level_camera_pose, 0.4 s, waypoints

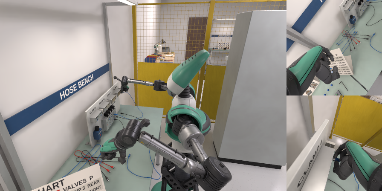R -232 656 1573, -35 93 7, 28 3 96, 0, tips 9 37 104, 19 57 108, 6 46 63, -10 43 55, -22 42 51. L -113 505 500, 0 100 0, 81 1 -59, 10, tips 17 -29 107, 18 -65 108, 6 -44 74, -10 -40 66, -21 -39 60. Base. Camera 886, 0 40 92, 100 1 0
R442664643465593507528503596000t500500500i500500500m500500500r500500500l500500500 L472626375500600500581501441010t500500500i500500500m500500500r500500500l500500500 B500500500

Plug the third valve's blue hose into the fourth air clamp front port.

R442664642465593507527503596000t511516490i504482487r500501500 L471627375500600500581500441010t500500499r499500500l500499500 B501500501
